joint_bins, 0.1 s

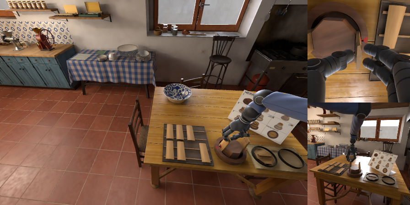R joints 84 44 -104 92 -69 -1 32, 784 -292 975, -2 9 -100, -26 96 10, 16, tips 0 -20 176, 15 19 178, -15 19 178. Torso joints 920. Base. Camera 137 22 1743, 70 27 -66, 35 -94 -1

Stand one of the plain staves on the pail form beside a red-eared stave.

131 128 128 133 125 128 133 82 128 123 128 128 134 128 128 133 128 129 128 128 128
